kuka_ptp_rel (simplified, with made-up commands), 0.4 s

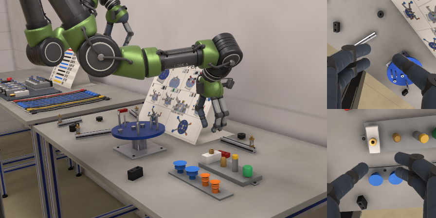R joints 3 19 75 39 -104 78, 568 -184 140, 0 0 -100, 26 -97 0, 36, tips 0 -27 145, 12 26 147, -12 26 147. L joints 31 4 131 39 -111 137, 428 344 349, 0 1 -100, 82 -57 -1, 30, tips 0 24 145, 12 -23 146, -12 -23 147. Torso joints 833. Base. Camera 73 -1235 490, 31 92 -25, 94 -33 -5

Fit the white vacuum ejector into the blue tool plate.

R: PTP_REL {A1 0.64, A2 0.42, A3 -1.00, A4 0.13, A5 -0.04, A6 -0.79}
R: GRIP(36.3)
L: PTP_REL {A1 -1.23, A2 -0.03, A3 0.32, A4 -0.84, A5 0.21, A6 0.69}
L: GRIP(30.0)
